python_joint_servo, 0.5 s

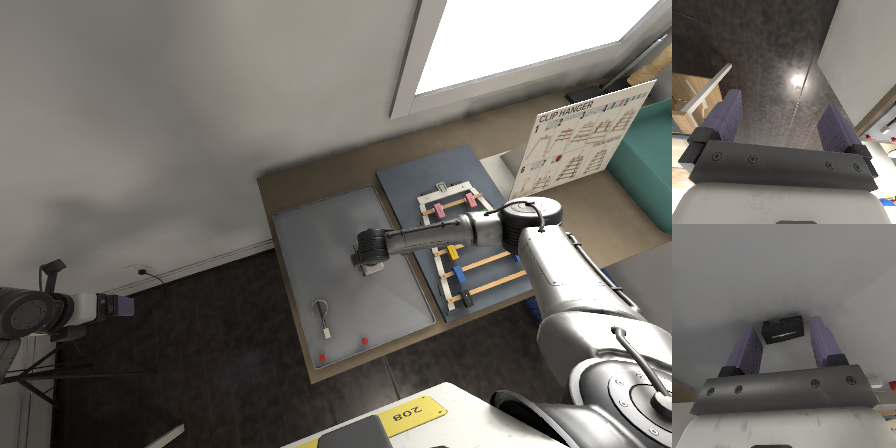R joints 47 40 -95 110 46 -73 -12, 348 -156 33, 0 0 -100, -100 -1 0, 60. L joints 3 68 -11 112 67 -91 24, 386 472 211, 0 0 -100, 0 -100 0, 94. Torso joints 516. Base. Head -18 69. Camera 213 -17 799, 35 -11 -93, -31 -95 0
right.servo_j([0.821, 0.697, -1.658, 1.914, 0.805, -1.268, -0.215])
right.gripper.move(0.060)
left.servo_j([0.047, 1.187, -0.190, 1.953, 1.164, -1.591, 0.425])
left.gripper.move(0.094)
torso.move(0.516)
base.move(0.000, 0.000, 0.000)
head.move(-0.314, 1.198)

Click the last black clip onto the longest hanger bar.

right.servo_j([0.805, 0.683, -1.663, 1.877, 0.793, -1.245, -0.229])
right.gripper.move(0.047)
